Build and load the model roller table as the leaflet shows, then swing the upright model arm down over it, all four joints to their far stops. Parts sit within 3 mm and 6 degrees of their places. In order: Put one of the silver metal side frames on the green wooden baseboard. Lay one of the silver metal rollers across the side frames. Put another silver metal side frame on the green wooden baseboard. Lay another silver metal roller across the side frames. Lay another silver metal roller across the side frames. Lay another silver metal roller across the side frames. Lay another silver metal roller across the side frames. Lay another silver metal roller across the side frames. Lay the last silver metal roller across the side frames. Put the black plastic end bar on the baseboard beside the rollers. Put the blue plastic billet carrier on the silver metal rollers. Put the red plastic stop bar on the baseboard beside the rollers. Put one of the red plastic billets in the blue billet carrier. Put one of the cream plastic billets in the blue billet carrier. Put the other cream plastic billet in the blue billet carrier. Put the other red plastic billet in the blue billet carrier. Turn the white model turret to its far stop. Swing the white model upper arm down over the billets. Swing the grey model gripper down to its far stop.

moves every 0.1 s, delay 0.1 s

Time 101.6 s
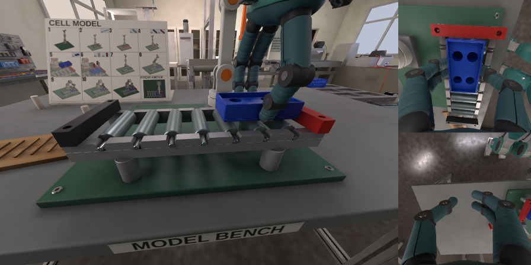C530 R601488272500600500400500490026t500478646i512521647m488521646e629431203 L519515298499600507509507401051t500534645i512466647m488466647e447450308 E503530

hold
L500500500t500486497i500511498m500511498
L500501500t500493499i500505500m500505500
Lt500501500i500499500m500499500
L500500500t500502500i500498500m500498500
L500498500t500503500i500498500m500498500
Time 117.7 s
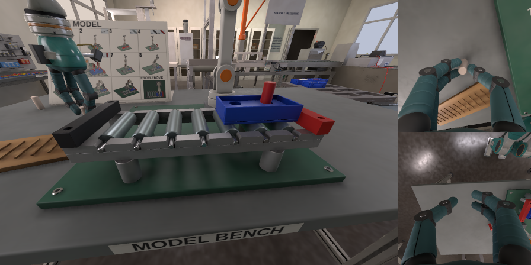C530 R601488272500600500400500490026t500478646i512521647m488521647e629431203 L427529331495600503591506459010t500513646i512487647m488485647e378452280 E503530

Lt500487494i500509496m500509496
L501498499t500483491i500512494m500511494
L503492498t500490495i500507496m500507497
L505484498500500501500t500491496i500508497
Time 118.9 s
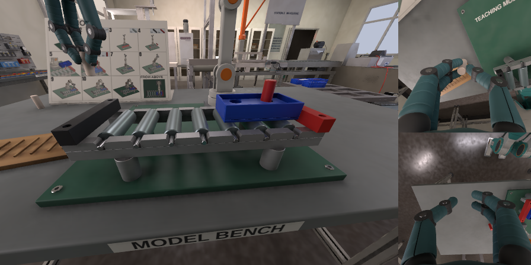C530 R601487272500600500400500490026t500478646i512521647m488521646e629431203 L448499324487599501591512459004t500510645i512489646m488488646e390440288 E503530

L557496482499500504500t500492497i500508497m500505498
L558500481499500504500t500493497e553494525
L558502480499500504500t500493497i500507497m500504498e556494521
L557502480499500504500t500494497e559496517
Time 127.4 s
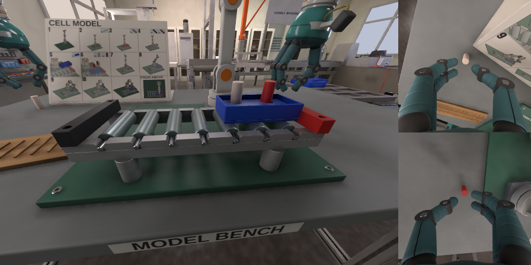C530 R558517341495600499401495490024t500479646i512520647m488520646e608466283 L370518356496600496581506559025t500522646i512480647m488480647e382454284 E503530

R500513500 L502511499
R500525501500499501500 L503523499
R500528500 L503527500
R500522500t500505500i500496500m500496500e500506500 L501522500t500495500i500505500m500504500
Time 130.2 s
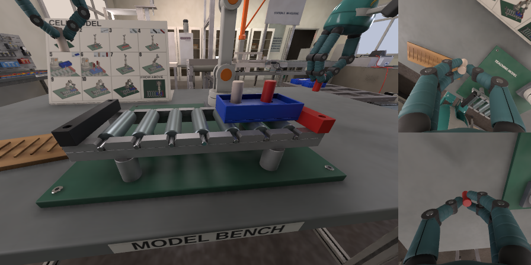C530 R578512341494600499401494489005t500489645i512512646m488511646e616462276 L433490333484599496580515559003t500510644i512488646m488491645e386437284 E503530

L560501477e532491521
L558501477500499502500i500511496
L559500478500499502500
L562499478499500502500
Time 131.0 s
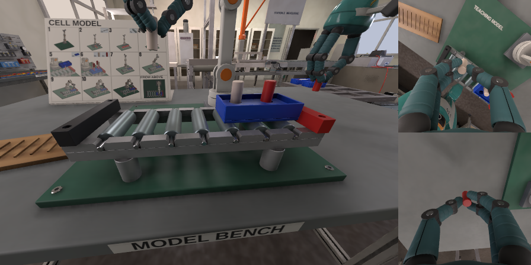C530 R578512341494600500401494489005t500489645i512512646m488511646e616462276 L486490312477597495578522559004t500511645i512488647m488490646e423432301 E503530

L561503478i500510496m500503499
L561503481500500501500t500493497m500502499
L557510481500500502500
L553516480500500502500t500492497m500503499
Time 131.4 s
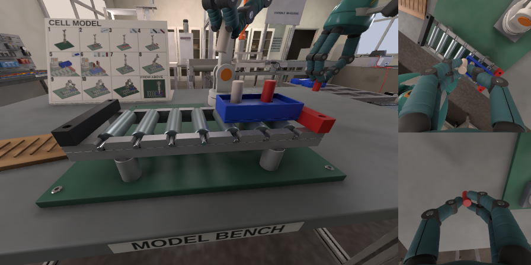C530 R578512341494600499401494489005t500489645i512512646m488511646e616462276 L512492303473596495577525559005t500511645i512488647m488490646e450431302 E503530

L541517484500500501500t500491496i500511495m500504498
L529515488t500490495
L515508494500500500500t500492497i500510496m500503499
L504503498t500494498i500509497m500501500
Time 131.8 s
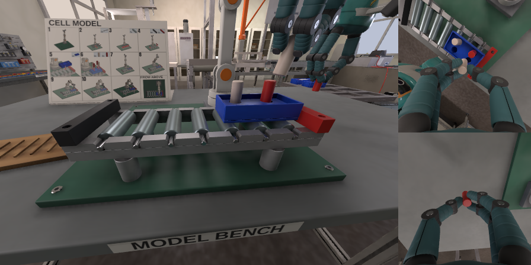C530 R578512341494600499401494489005t500489645i512512646m488511646e616462276 L528498297471596494576527559004t500511645i512488646m488491645e470436299 E503530

Lt500493497i500510496m500502499
L499500501500500499500
Li500509496
Lt500493497
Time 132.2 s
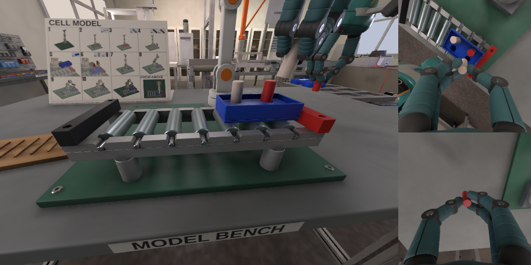C530 R578512341494600500401494489005t500489645i512512646m488511646e616462276 L528498297472596494576526559005t500511645i512488646m488490645e471436299 E503530

hold
hold
L501506498500500501500
L501511497501500502500
L501513498
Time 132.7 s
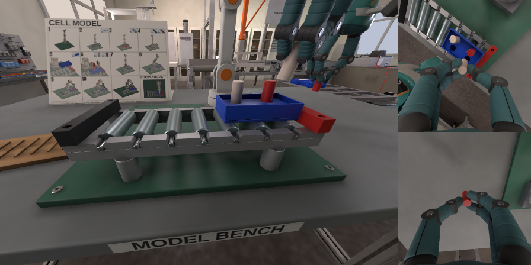C530 R578512341494600500401494489005t500489645i512512646m488511646e616462276 L529500296471595494576527559005t500511645i512488646m488490645e471437299 E503530

L500512499
L500511499
L500509500
L500505500
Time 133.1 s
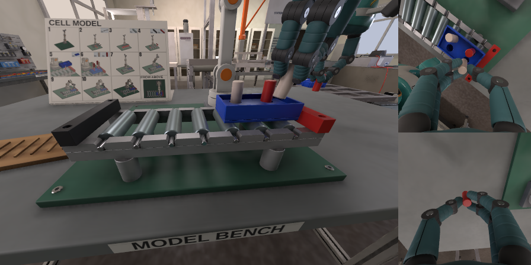C530 R578512341494600499401494489005t500489645i512512646m488511646e616462276 L529505296470595495576527559005t500511645i512488646m488490645e472440299 E503530

hold
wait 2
L500501500
L500504500
L500505501501501500500
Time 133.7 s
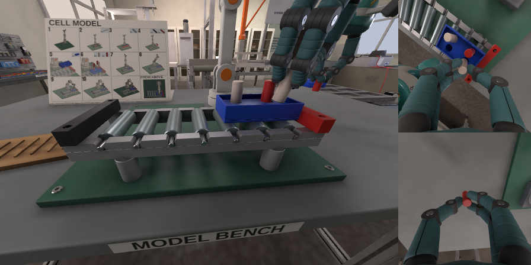C530 R578512341494600500401494489005t500489645i512512646m488511646e616462276 L529506296470595495576527559005t500511645i512488646m488490645e472440299 E503530

L501503501
L502502500
L501502500
L498503500500499498500
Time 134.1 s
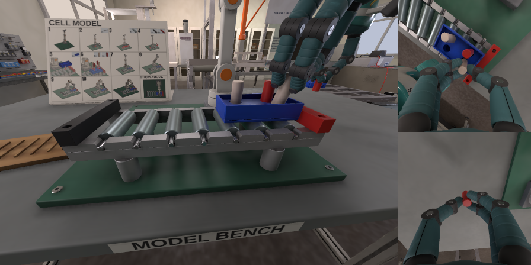C530 R578512341494600500401494489005t500489645i512512646m488511646e616462276 L529507296470595496577526559005t500511645i512488646m488490645e473441299 E503530

L496502499500499494500
L495501499501500490500
L495501499501500488500
L496502499501500488500
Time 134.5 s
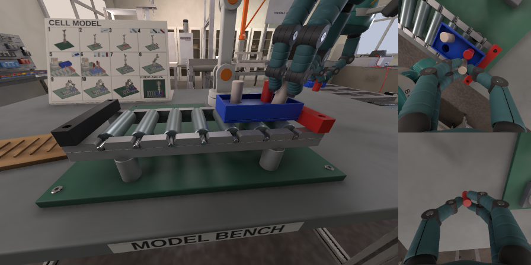C530 R578512341494600500401494489005t500489645i512512646m488511646e616462276 L528508296478597497578520559005t500511645i512488646m488490645e467441301 E503530

L496502500501500490500e478496505
L497502500501500493500e485497503
Ri500491496 L498501500500500496500
hold
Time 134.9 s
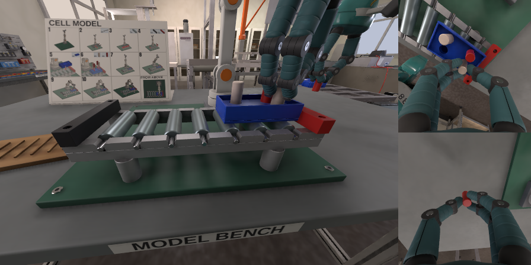C530 R578512341494600500401494489005t500489645i512512646m488511646e616462276 L527509295493600499580507559005t500511645i512488646m488490645e458440304 E503530

hold
Lt500492497i500510496
hold
L500501500
hold
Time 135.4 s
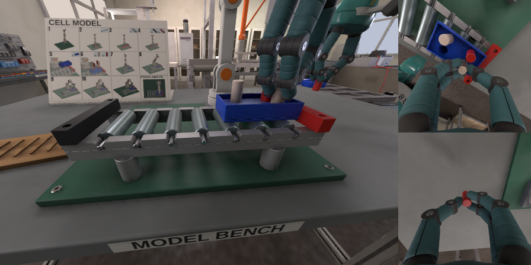C530 R578511341494600500401494489005t500489645i512512646m488510646e616462276 L527509295494600498580506559005t500511645i512488646m488490645e457440304 E503530

hold
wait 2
L500501500t500496498i500505498m500501500
Lt500500499i500501500m500501500
Lt500502500i500498500m500498500
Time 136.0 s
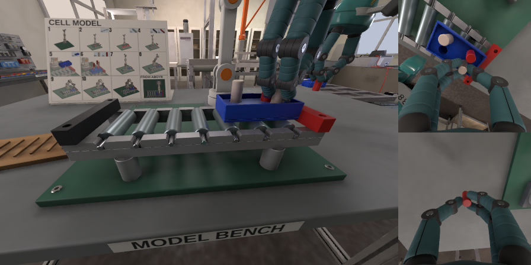C530 R578512341494600499401494489005t500489645i512512646m488510646e616462276 L527510295494600498580506559005t500511645i512488646m488490646e457440304 E503530

L500498500t500503500i500497500m500497500
L501493500t500504500i500496500m500495500
R499498499 L500488500t500508500i500493500m500491500
R494488496500499499500 L496483500m500493501
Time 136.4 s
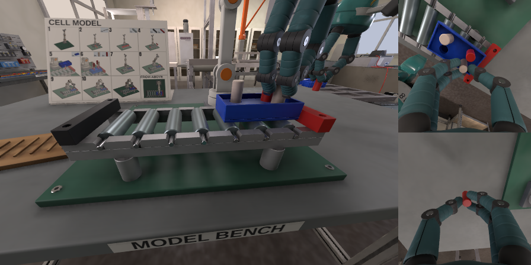C530 R578511341494600499401494489005t500489645i512512646m488510646e616462276 L527508295494600498580506559012t500515645i512484647m488487646e457440304 E503530

R488477492500497498500e497487502 L491478499i500497500
R478469485500496497500e495484504 L484468498
R469466478499494496500e493483505 L477460498500500499500m500499500
R461472472499493495500 L465462499m500499500
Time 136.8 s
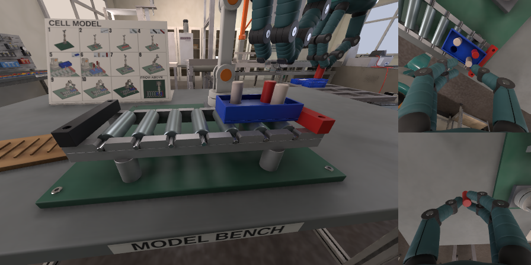C530 R571502336498600499401498484005t500489645i512512646m488510646e615458276 L522496295494600498580506559023t500521645i512480647m488481646e452434303 E503530

R456478468499493495500e488484509 L455468501
R452489466499494495500e485484511 L446482505500500500500
R450494466499494495500e479481514 L441493508
R450498465499493496500e474482516 L439499509500500499500
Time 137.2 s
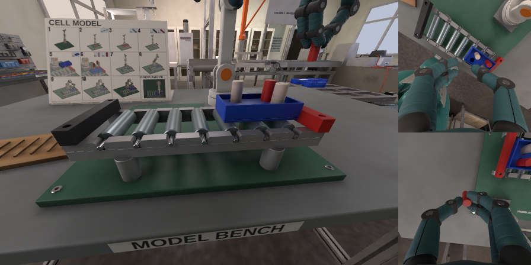C530 R552494322506600499404505474005t500489645i512512646m488510646e609451281 L501485296495600499580504559024t500521645i512480647m488480646e433428301 E503530

R450500464499493496500e472485517 L439500509
R451500463499493496500e466480517 L440500505
R452500463499493495500e460482518 L440499501500500500500
R454502466499494496500 L440497499
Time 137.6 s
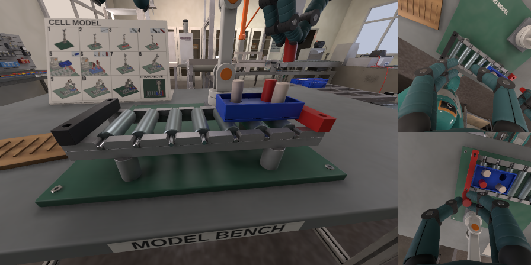C530 R530493307513599499407512464005t500489645i512512646m488510646e597443288 L475485299497600499580503559024t500521645i512480647m488480646e406431294 E503530

R459509470499495496500 L440500496
R468511478499495497500 L440501492500500500500
R477511484 L440501488
R488507492500499500500 L441500485500500500500
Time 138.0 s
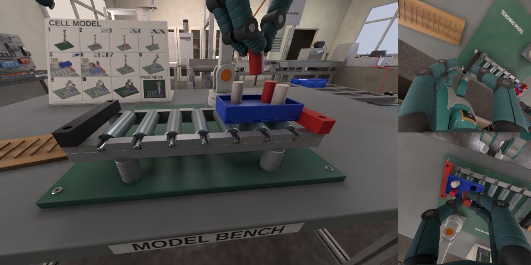C530 R514497295519598500411517457005t500489645i512512646m488510646e579441295 L449485297498600500580501559024t500521645i512480647m488480646e382434277 E503530

R496503497500499500500 L441499483500500500500
L440499482
L439500482500500500500
L443501484e487508435
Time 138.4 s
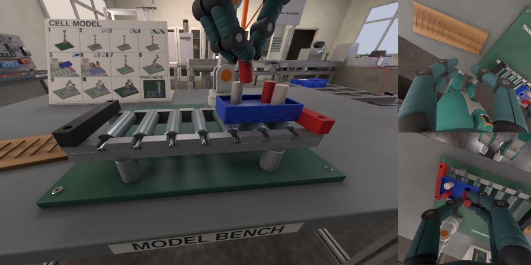C530 R512498294519598500412517456005t500489645i512512646m488510646e576442296 L423485290499600500580501559024t500521645i512480647m488480646e366438249 E503530

L449503488500500500500e493510447
L462506493500500500500
L475508496
L487506498
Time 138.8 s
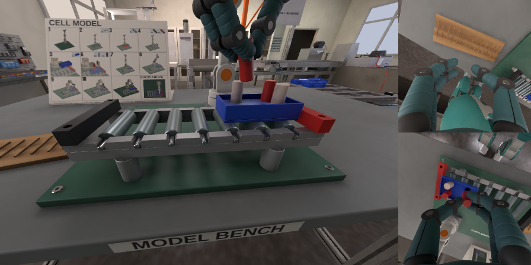C530 R512498294519598500412517456005t500489645i512512646m488510646e576442296 L403487285500600500580500559024t500521645i512480647m488480646e362441225 E503530

hold
hold
hold
hold
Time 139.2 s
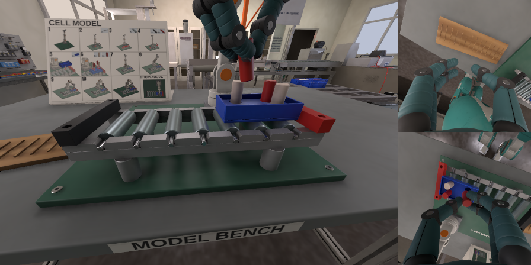C530 R512498294519598500412517456005t500489645i512512646m488510646e576442296 L401488285500600500580500559024t500521645i512480647m488480646e362441223 E503530

hold
hold
hold
Rt500509496 L500499501
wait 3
R500505501
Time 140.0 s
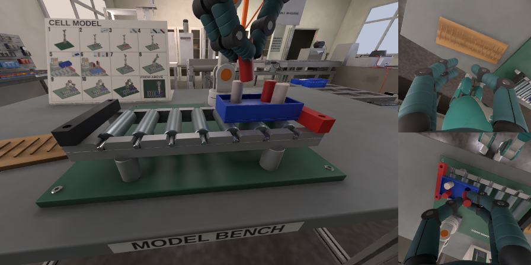C530 R512498294519598500412517456005t500489645i512512646m488510646e576442296 L401487285500600500580500560024t500521645i512480647m488480646e362441223 E503530

R500511501501500500500
R501513501
R501511501
R500510500
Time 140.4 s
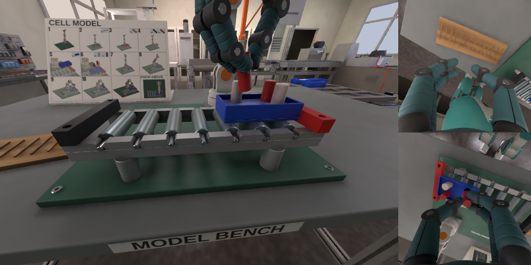C530 R512502294519598501412518456005t500489645i512512646m488510646e576444297 L401487285500600500580500559024t500521645i512480647m488480646e362441223 E503530

R499509500e499500500
Re499499500
R500501500
hold
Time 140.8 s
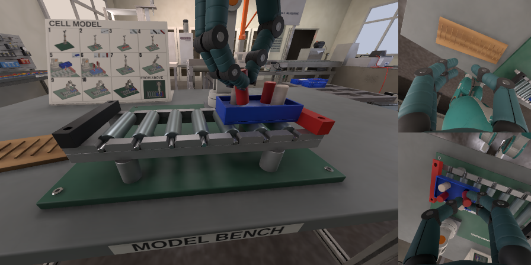C530 R512505295519598501412518456005t500489645i512512646m488510646e576445297 L401488285500600500580500559024t500521645i512480647m488480646e362441223 E503530

hold
hold
hold
R500502501
R500504501
